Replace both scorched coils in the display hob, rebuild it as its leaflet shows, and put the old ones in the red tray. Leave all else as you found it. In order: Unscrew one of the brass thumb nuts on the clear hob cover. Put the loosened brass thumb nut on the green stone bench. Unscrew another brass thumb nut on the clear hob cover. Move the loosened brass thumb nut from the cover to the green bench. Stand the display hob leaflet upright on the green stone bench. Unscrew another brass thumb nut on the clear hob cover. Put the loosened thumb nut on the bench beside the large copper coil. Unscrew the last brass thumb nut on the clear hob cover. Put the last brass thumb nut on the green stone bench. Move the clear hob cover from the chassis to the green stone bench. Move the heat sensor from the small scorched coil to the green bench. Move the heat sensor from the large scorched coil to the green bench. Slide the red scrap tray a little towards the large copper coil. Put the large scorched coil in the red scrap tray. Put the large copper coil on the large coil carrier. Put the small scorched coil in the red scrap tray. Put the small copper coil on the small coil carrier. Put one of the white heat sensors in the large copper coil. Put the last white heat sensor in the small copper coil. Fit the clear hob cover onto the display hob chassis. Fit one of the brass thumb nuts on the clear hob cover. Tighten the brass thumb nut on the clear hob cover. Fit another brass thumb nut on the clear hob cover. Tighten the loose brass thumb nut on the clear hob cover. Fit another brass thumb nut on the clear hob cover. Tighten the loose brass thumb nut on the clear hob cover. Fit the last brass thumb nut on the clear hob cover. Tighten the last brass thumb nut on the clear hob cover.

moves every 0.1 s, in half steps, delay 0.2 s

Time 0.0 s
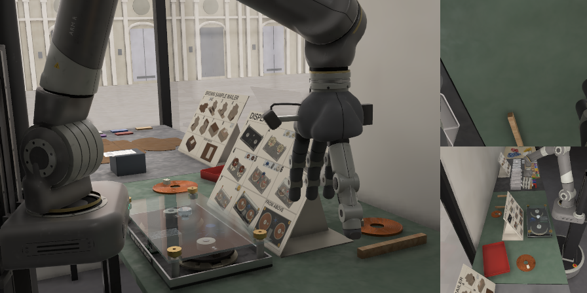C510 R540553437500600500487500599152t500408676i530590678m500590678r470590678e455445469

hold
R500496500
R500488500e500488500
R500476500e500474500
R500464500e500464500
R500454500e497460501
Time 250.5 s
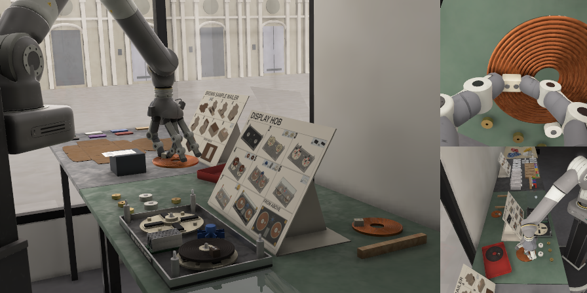C510 R454570643498600502588503452015t500478674i530606671m500516677r470597675e408427595

R520494383496416498500i500496502
R519496380497416496500
R518498382499416497500
R519498380498416499500i500497501
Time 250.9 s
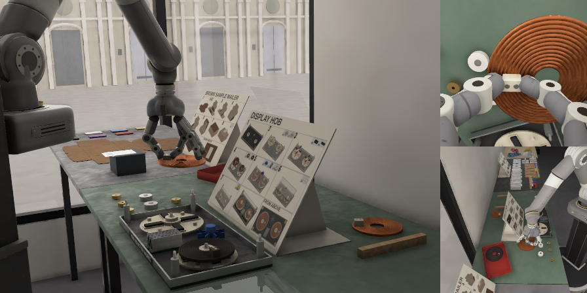C510 R458568617499600501599501515015t500478674i530601674m500516677r470595676e416418579

R520496381498418499500
R520496387501420498500i500497501m500455471
R518498391501422498500i500496501
R515498396500428500500
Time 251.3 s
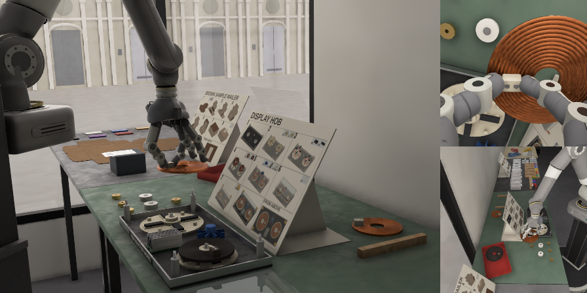C510 R462568591500600500570500571015t500478674i530598675m500516677r470595676e424413562

R516496403500432500500
R515498405501434498500
R514498407501436498500
R514498409500436500500
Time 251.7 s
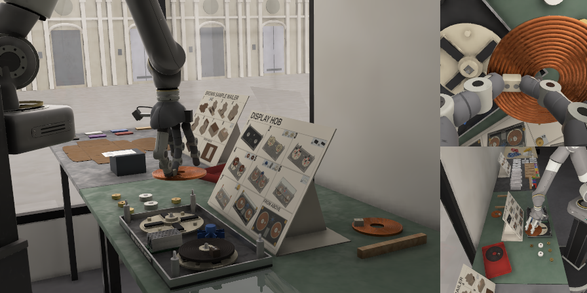C510 R466568566500600501517499599015t500478674i530594676m500516677r470595676e428411547

R514514407500434500500
R517536406502434501500
R513554428502450501500
R507566459500472500500
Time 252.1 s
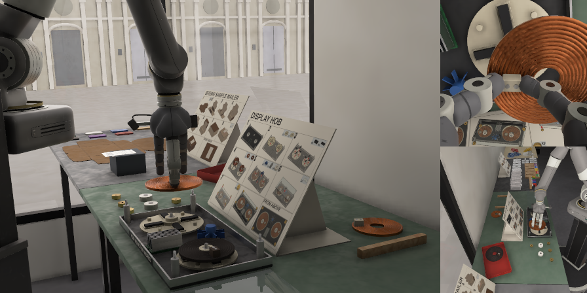C510 R469573548499600501472499596015t500478674i530594676m500516677r470595676e434413532

R503558486500488500500
R500542500
R498520499
R497506501
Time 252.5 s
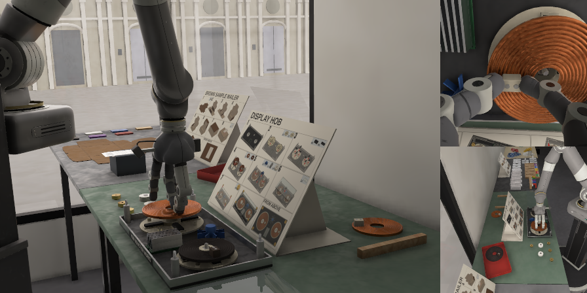C510 R470586542498600501459498591015t500478674i530594676m500516677r470595676e446421530

hold
hold
R500496500
R498500499503500499500
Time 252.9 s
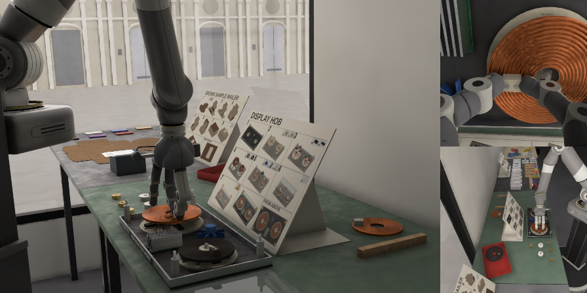C510 R470586542499600501460498591015t500478674i530594676m500516677r470595676e447422531

R496504500505498498500
R497506501506498501500
R498506499
R500506500
R499506502
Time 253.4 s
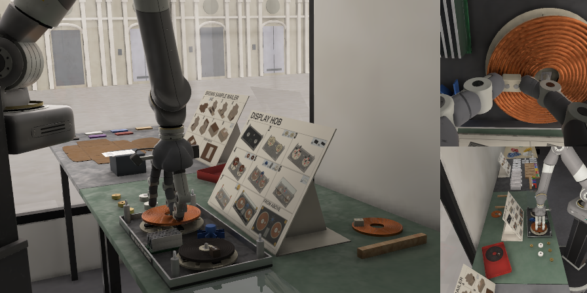C510 R470588542499600504459496591015t500478674i530594676m500516677r470595676e448423529

R499504502
R500504500
R498504499
hold
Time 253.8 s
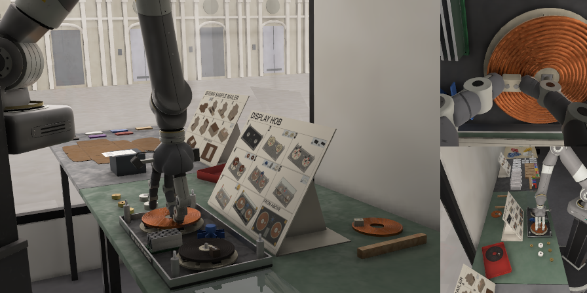C510 R470590543499600504459496591015t500478674i530594676m500516677r470595676e450424529

hold
R500502500500500500500t500526489m500458474
Rt500512496m500479491
Rt500499500m500500501
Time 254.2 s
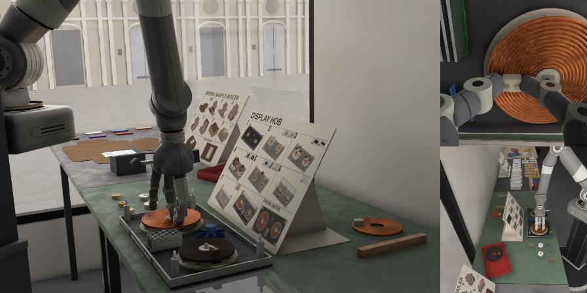C510 R470590542499600504459496591015t500478674i530594676m500516677r470595676e450425530

Rt500498500m500501500
Rt500497500m500502500
Rt500496500m500503499
Rt500496500i500502499m500504499r500502499
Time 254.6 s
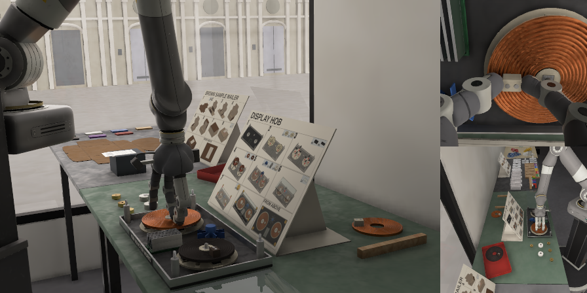C510 R470590542499600504459496591019t500476674i530594676m500518678r470595676e450425530

Rt500495501
Rm500502500
R500490500t500495501
R500476500
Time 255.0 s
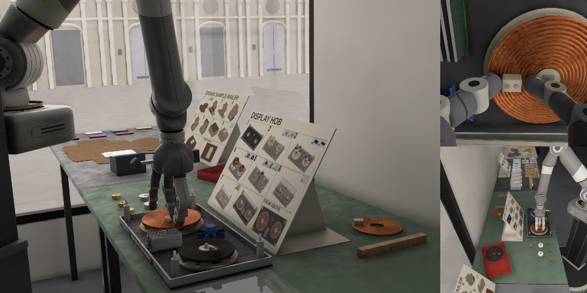C510 R470590543499600504459496591025t500474674i530596675m500522677r470596676e450425530

R503458490t500499500i500511495m500503500r500511494
R509444478t500502501i500519490r500519489
R521450452498500499500i500516490r500520488
R535468424i500516489m500502501r500516489
